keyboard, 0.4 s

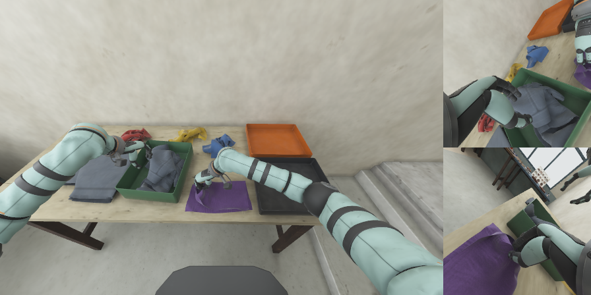R -75 560 328, -2 100 0, -100 -2 3, 0, tips 14 35 103, 18 47 105, 3 47 105. L -290 423 359, 0 100 0, -34 0 -94, 40, tips 13 -13 104, 18 -65 105, 4 -66 105. Base. Head 0 40. Camera 1428, 0 70 71, 100 0 0

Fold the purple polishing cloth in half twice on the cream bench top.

R> a2 f3
